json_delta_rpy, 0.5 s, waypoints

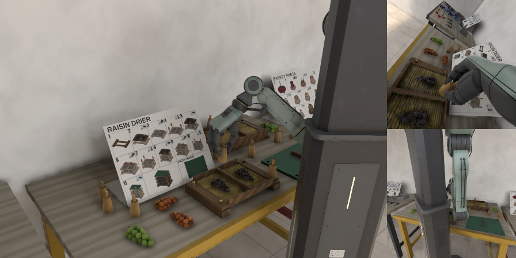R 140 349 161, 1 0 -100, -38 93 0, 19, tips 20 34 149, 31 71 150, 8 73 150, -13 52 67. Base. Camera -1058 465 782, 91 0 -41, 0 -100 1

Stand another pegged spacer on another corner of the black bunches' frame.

{"arm": {"position": {"x": -153.7, "y": 11.8, "z": -14.4}, "rotation": {"roll": -0.1, "pitch": 1.1, "yaw": 32.8}, "grip": 0.04, "thumb": {"thumb_x": 2.1, "thumb_y": 13.0, "thumb_z": -3.1}, "index": {"index_x": -1.9, "index_y": -8.9, "index_z": -3.0}, "middle": {"middle_x": -0.1, "middle_y": -3.9, "middle_z": -1.3}, "ring": {"ring_x": 0.0, "ring_y": 0.0, "ring_z": -0.1}}, "base": {"forward": 0.2, "left": 0.0, "turn_left": 0.0}}
